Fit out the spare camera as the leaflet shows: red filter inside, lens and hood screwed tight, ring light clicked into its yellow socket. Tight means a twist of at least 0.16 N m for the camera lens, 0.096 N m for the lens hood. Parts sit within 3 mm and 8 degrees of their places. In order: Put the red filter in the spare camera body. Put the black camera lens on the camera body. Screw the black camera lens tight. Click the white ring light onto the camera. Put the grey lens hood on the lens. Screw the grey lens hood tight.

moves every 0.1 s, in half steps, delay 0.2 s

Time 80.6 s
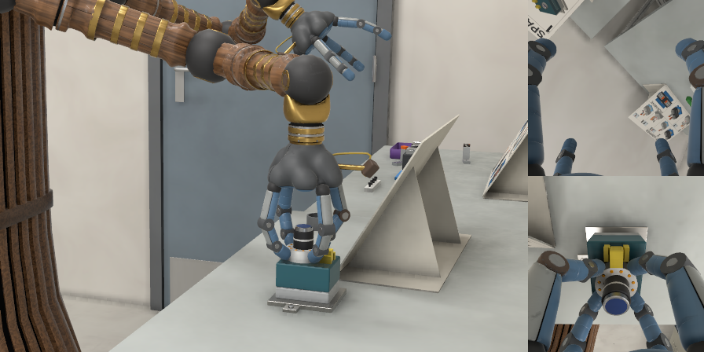C512 R519604610500600500412500453049t500466677i534500677m500535677r466500678e473530703 L554542780576564486438577515195t500610679i610500679m500390679r390500679e473529885

R496498499
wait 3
Rt500519491i472500485m500472486r529500485
Rt500506498i491500497m500491497r509500497
Rt500499500i501500500m500501500r499500500
Rt500499500i501500500m500501500r499500500
Rt500499499i501500499m500502499r499500499
Rt500498499i501500499r498500499
Ri501500500m500502500
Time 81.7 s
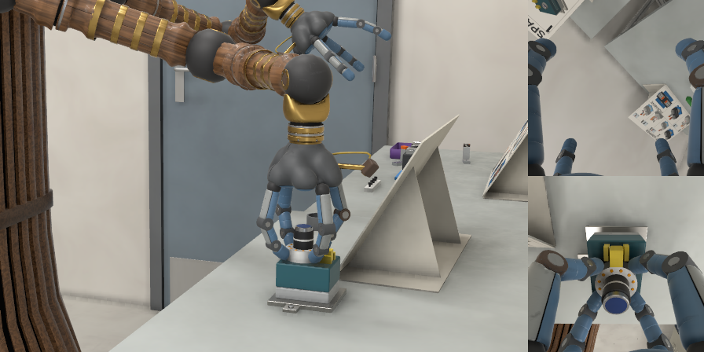C512 R519604610500600500412500453055t500463678i537500678m500537678r463500678e473529703 L554542780576564486438577514195t500610679i610500679m500390679r390500679e473529885

Ri501500500
Rm500501500
Rt500501500
hold
Rt500499501i502500501m500501501r498500501
hold
R498494498
R498472498t500498500m500501500r498500500
R498446498t500498501i501500500m500501500r498500500
R498424500500500498500t500498501m500502500
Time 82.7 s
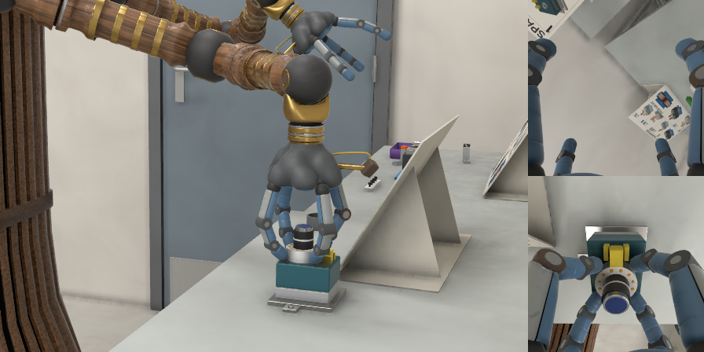C512 R519604610500600500412500453059t500461678i540500679m500540678r460500678e473529703 L554542780576564486438577514195t500610679i610500679m500390679r390500679e473529885

R502412508496500493500i501500500
R513418534487500474500t500499500i501500500
R523434565479500455500
R527458582477498446500
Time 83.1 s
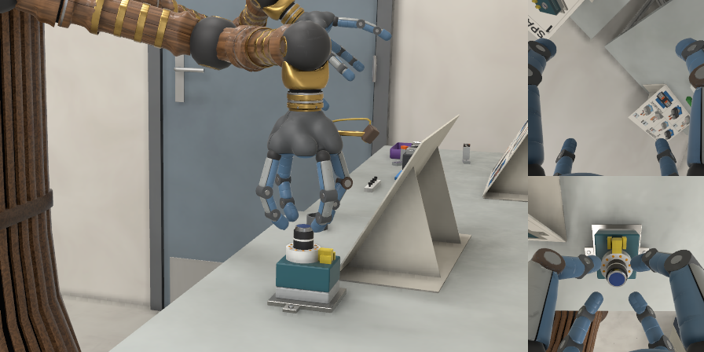C512 R520588611503600499412502453063t500459679i541500679m500541678r459500678e475522707 L554542780576564486438577515195t500610679i610500679m500390679r390500679e473529885

R528480588478498441500e436542637
R529496592479494439500e420558630
R530502596482486440500e417540623
R527506603485480456500e425522601
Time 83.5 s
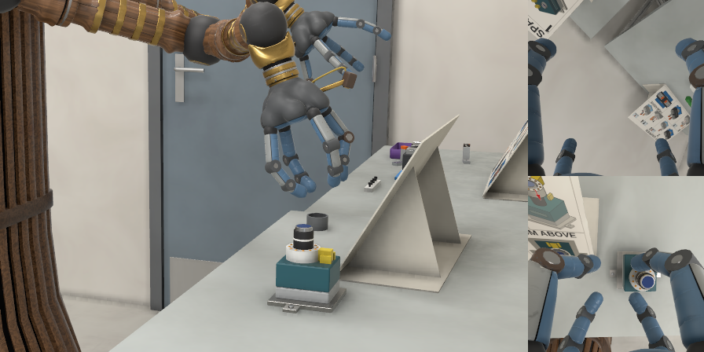C512 R528578628541590483418529450064t500458679i541500679m500542678r458500678e465525737 L554542781576564486438577514195t500610679i610500679m500390679r390500679e473529885

R526506609489478476500e432522577
R525508611492476491500e439524561
R521510614494472499500e445522550
R515512615492472500500e444518546
